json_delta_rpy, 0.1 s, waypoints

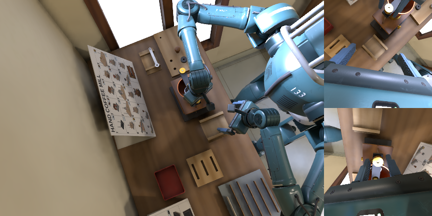R 392 -107 198, 0 0 -100, 94 35 0, 41. L 317 17 238, 28 -41 -87, -82 -58 0, 110. Base. Camera 576 215 1241, -3 -31 -95, -93 37 -9

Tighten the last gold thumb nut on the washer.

{"right": {"position": {"x": 0.0, "y": -0.2, "z": 0.3}, "rotation": {"roll": 0.0, "pitch": 0.0, "yaw": 26.0}}, "left": {"position": {"x": 0.3, "y": -0.9, "z": -0.4}, "rotation": {"roll": 0.4, "pitch": 0.3, "yaw": 0.2}}, "base": {"forward": 0.0, "left": 0.3, "turn_left": 0.0}}
